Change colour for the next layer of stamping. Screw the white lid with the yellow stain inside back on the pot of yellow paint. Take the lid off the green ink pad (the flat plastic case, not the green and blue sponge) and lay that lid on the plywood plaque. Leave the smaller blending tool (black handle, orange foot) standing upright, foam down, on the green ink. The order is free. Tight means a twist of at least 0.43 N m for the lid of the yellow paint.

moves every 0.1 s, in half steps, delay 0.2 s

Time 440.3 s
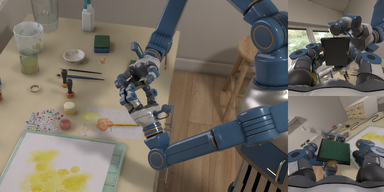C538 R504722544464507407426558533083t500446616i515553617m485552617e559664636 L505725539462437567567531567050t500536615i515464617m485464617e586712488

hold
hold
hold
Rt500504500i500495500m500495500
Rt500509500i500489500m500489500
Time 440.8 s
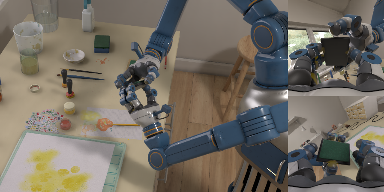C538 R504722544464507407426558533083t500446616i515553617m485552617e559664636 L505725539462437567567531567050t500536615i515464617m485464617e586712488

Rt500511500i500487500m500488500
Rt500511500i500487500m500488500
Rt500498499i500488500m500497500
Rt500503499i500499500m500497500
Rt500509499i500499500m501492499
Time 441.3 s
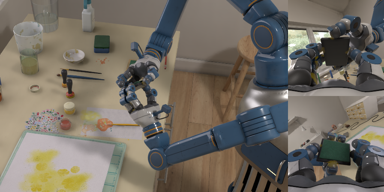C538 R504722544464507407426558533068t500453616i515542617m484545617e559664636 L505725539462437568567531567050t500536615i515464617m485464617e586712488

Rt500515498i500497499m501489498
hold
Rt500515498i500493499m501486498
Ri500495499m501485498
hold
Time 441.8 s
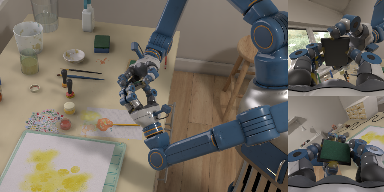C538 R504722544464507407426558533063t500454616i515536617m484545617e559664636 L505725539462437568567531567050t500536615i515465617m485464617e586712488

hold
hold
hold
hold
hold
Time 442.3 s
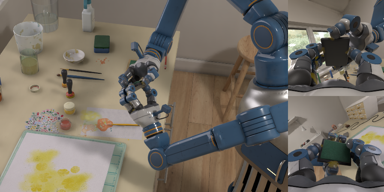C538 R504722544464507407426558533061t500455616i515531616m484546617e559664636 L505725539462437568567531567050t500536615i515464617m485464617e586712488

hold
hold
Lt500489497i500509498m500510497
Lt500496499i500504499m500504499
Lt500501500i500499500m500499500
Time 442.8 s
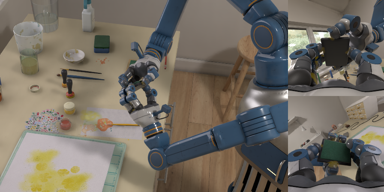C538 R504722544464507407426558533060t500455616i515531616m484546617e559664636 L505725539462437568567531567050t500536615i515464617m485464617e586712488

Rt500513498m503484498 Lt500501500
Lt500501500i501498500m500498500
Lt500502500i501498500m501498500
Lt500505500i500495500m501495500
Lt500512500i500490500m501490500
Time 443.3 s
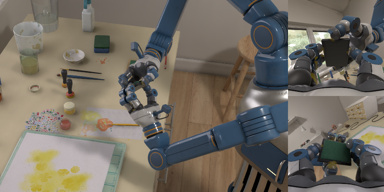C538 R504722544464507407426558533060t500456616i515531616m484546617e559664636 L505725539462437567567531567053t500538616i515463617m484463617e586712488

Li500490500m500490500
Lt500508500
Lt500503500
hold
hold
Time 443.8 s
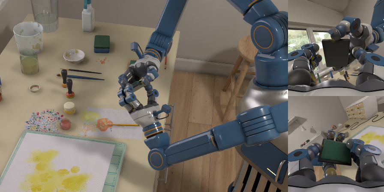C538 R504722544464507407426558533060t500456616i515531616m484546618e559664636 L505725539462437567567531567073t500549616i515454617m485453618e586712488

hold
hold
hold
hold
hold
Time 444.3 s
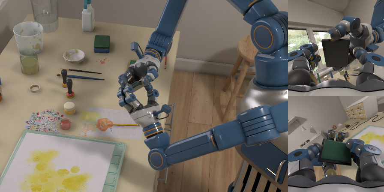C538 R504722544464507407426558533060t500456616i515531616m484546618e559664636 L505725539462437567567531567076t500550616i515452617m485452617e586712488

R499496504m504483497 L504502497
R496492509 L507506493
R494488520502502502500 L505510483498498498500
R492490530504506501500 L503510475495498493500
R488496543510512500500e526474507 L496504468489494486500
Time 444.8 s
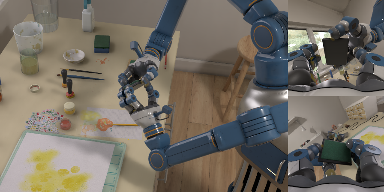C538 R504722545464507407426558533060t500456616i515531616m485547618e560663636 L506726538462437567567531567076t500550616i515452617m485451617e586712487

R487504558516516499500e530470508 L487496464486490480500
R491518567520522498500 L480490459481488473500
R496534572524526499500 L477486454475486466500
R500542571526528499500 L485488446472482463500
R501544569526528499500 L498492439472480461500
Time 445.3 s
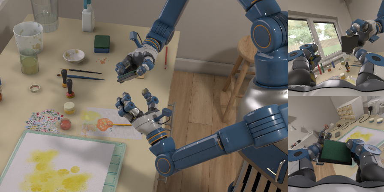C538 R501722558452517414431553549060t500456616i515531616m485547617e567655638 L504726529449451571567528568076t500550616i515452617m485451617e588701477

R501546565526530499500 L512498437472482461500
R498550564526530499500 L521504433474480462500
R500552563526528499500 L531506429474480462500e545402479
R502552565528528499500 L541508427476480462500e547404489
R503552567528530499500 L551510429479480463500
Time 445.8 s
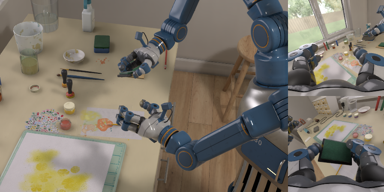C538 R500735576432537437449538577060t500456616i515531616m485547617e572652639 L504725512425492566563522574076t500550616i515452617m485451617e597673464

R501552567528530499500 L560514431481480467500
R501552567526530499500 L567516436484480469500
R499550567526530499500 L568514442484482469500
R499552565526528499500 L564512451486484472500
R500554561526528499500 L554510461490486478500
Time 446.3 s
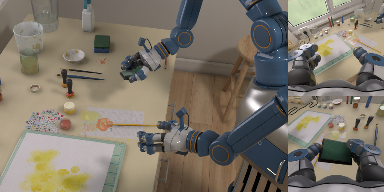C538 R501749594419550468473516595060t500456616i515531616m485547617e567653636 L520729493418529549555517582076t500550616i515452617m485451617e611651461

R502556551526526499500 L537508472493490483500
R504558540522524498500 L523504481496494489500
R504556530518520499500 L510500490497498494500
R502552520514516499500 L504500497
R502544510508510500500
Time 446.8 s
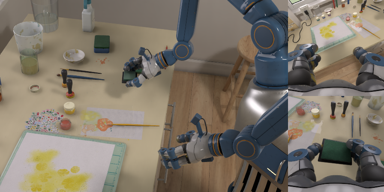C538 R501764609416554501497493600060t500456616i515531616m485547617e559663635 L532731483420549536548514587076t500550616i515452617m485451617e620641463

R501534506504506501500
R500520502t500511498m501482497
R500510500
hold
R500502500
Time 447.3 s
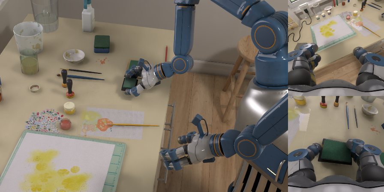C538 R501775612416554512506486599060t500456616i515531616m485547617e554675635 L533731482421550535548514587076t500550616i515452617m485451617e620640463

R500500500
hold
hold
hold
hold
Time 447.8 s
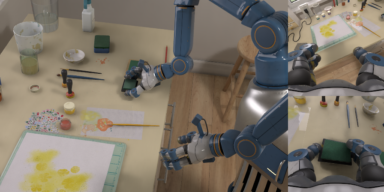C538 R501776612417554512506486599060t500456616i515531616m484547617e553676635 L533731483421550535548514587076t500550616i515452617m485451617e620640463

R502502500
R502504500
R500506502
R500508502
R502508500
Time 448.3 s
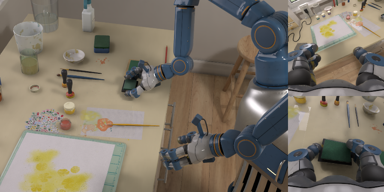C538 R501776612417554512506486599060t500456616i515531616m484547617e553676635 L533731483421550536548514587076t500550616i515452617m485451617e620640463

hold
R500502500
R500502500
Rm503483497
hold
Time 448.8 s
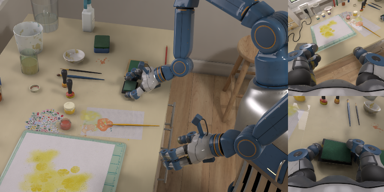C538 R501778612417554512506486599060t500456616i515531616m484547617e553678636 L533731483421550536548514587076t500550616i515452617m485451617e620640463

hold
Rt500506499m502491499
Rt500499500m500499500
Ri500501500m500501500
Rt500498500i500502500m500501500
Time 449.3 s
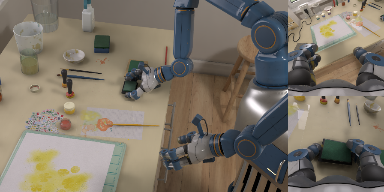C538 R501778612417554512506486599060t500456616i515531616m484547617e553678636 L533731483421550536548514587076t500550616i515452617m485451617e620640463

Rt500498500i500503500m500502500
Rt500497500i500504500m500502500
Rt500491500i500514501m500509500
Rt500490500i500518501m500508500
Rt500491500i500516501m500505500
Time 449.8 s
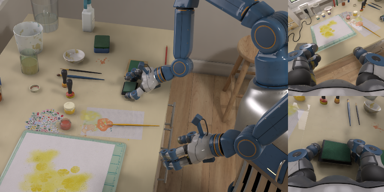C538 R501778612417554512506486599065t500453616i515533616m484550617e553678636 L533731483421550536548514587076t500550616i515452617m485451617e620640463

Rt500493500m501500500
Ri500506500m501497500
hold
R500500498m500497500
hold
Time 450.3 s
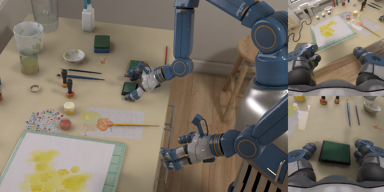C538 R501778612416554512506486599086t500444616i515551617m485555617e553678636 L533731483421550535548515587076t500550616i515452617m485451617e620640463

hold
Rt500500499
hold
hold
Rt500501500
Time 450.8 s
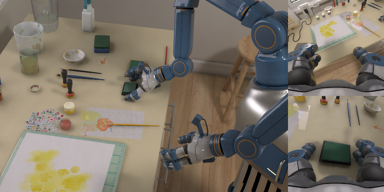C538 R501778612416554512506486599087t500443616i515552617m485553617e553678635 L533731483421550536548514587076t500550616i515452617m485451617e620640463

R500498500
Rt500502500
R500496500
R500490502t500502500
R498478500
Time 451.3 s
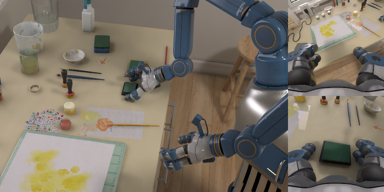C538 R501778612417554512506486599086t500444615i515552617m485553617e553678635 L533731483421550536548514587076t500550616i515452617m485451617e620640463

R496468499500498502500
R485460497499494504500
R468456494496488509500
R447456492491482516500
R430458487490476522500
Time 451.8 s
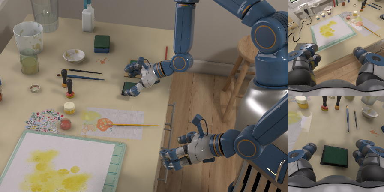C538 R500771612416552510504486599085t500445615i515552617m485553617e554672635 L533731482421550536548514587076t500550616i515452617m485451617e620640463

R422460485490472524500
R419464481490468524500
R421466481492462522500
R425470480495456517500
R432476487502454510500
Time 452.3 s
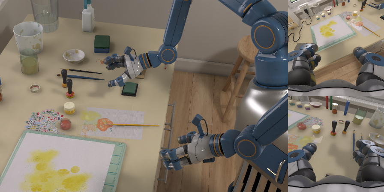C538 R481760608407535486483494598085t500445615i515552617m485553617e556671637 L533731483421550536548514587076t500550616i515452617m485451617e620640463

R438482494511454504500
R444488505520458498500
R453494519527462493500
R455496531534468487500
R455496543540476486500
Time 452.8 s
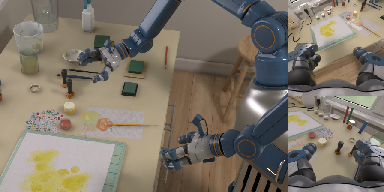C538 R462755605418531451445486583085t500445615i515552617m485553617e554677636 L533731483421550535548515587076t500550616i515452617m485451617e620640463

R459494551540482486500
R466494554538488486500
R472494546531494490500
R481496530521498494500
R491500516514500497500
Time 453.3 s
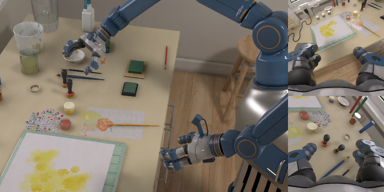C538 R450753619436560452426468559085t500445615i515552617m485553617e543676622 L533731483421550535548515587076t500550616i515452617m485451617e620640463

R497500507506500499500
hold
hold
hold
R498502498t500507500i500494500m500495500
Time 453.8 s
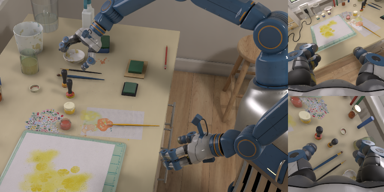C538 R448753622438565456425465556085t500445615i515552617m485553617e542676621 L533731483421550535548514587076t500550616i515452617m485451617e620640463

R495508497t500513500i500488500m500489500
R491516494t500513500i500487500m500488500
R486520491t500513500i500488500m500488500
R485526487t500511500i500488500m500488500
R483528487t500502500i500499500m500499500
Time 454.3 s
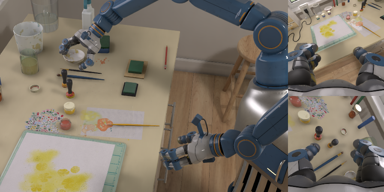C538 R447755621438565456425465556067t500455616i515544617m485545618e541679620 L533731483421550535548514587076t500550616i515452617m485451617e620640463

R483526487t500506499i500495499m500495499
R486522489t500503500i500496500m500496500
R486520491i500497500m500496500
R488516492t500507499i500494499m500493499
R491514494t500499500i500500501m500499500
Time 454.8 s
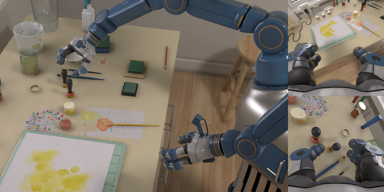C538 R442762618438565456425465556049t500464615i515535617m485536617e538688617 L533731483421550535548514587076t500550616i515452617m485451617e620640463

R493510495t500504499i500496499m500496499
R495506497t500498501i500500501m500500501
R498504498
hold
R500500500
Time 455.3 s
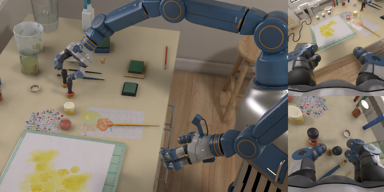C538 R440765616438565456425465556041t500468615i515532617m485532617e537694615 L533731483421550535548514587076t500550616i515452617m485451617e620640463

hold
hold
hold
hold
hold
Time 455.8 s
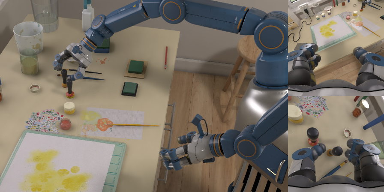C538 R440766616438565456425465556044t500466616i515532618m485532618e537694615 L533731483421550536548514587076t500550616i515452617m485451617e620640463

hold
hold
hold
hold
hold
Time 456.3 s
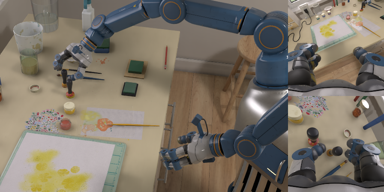C538 R440766616438565456425465556044t500466616i515532618m485532618e537694615 L533731483421550536548514587076t500550616i515452617m485451617e620640463

hold
hold
hold
hold
hold
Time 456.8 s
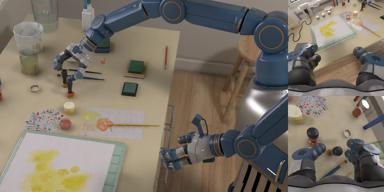C538 R440766616438565456425465556044t500466616i515532618m485532618e537694615 L533731483421550536548514587076t500550616i515452617m485451617e620640463

hold
hold
hold
hold
hold
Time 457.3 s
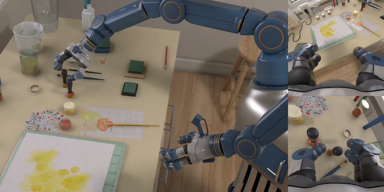C538 R440766616438565456425465556044t500466616i515532618m485532618e537694615 L533731483421550536548514587076t500550616i515452617m485451617e620640463

hold
hold
hold
hold
hold
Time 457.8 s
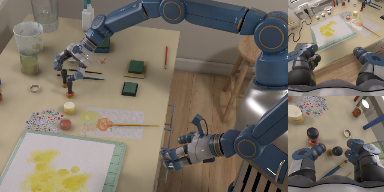C538 R440766616438565456425465556044t500466616i515532618m485532618e537694615 L533731483421550536548514587076t500550616i515452617m485451617e620640463

hold
hold
hold
hold
hold
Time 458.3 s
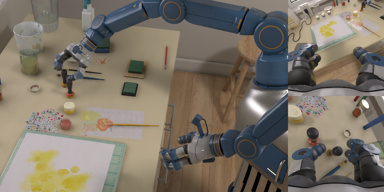C538 R440766616438565456425465556044t500466616i515532618m485532618e537694615 L533731483421550536548514587076t500550616i515452617m485451617e620640463

hold
hold
hold
hold
hold
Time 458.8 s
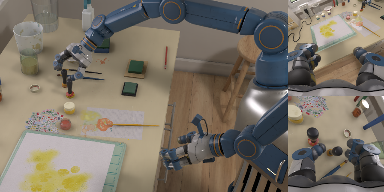C538 R440766616438565456425465556044t500466616i515532618m485532618e537694615 L533731483421550536548514587076t500550616i515452617m485451617e620640463

hold
hold
hold
hold
hold
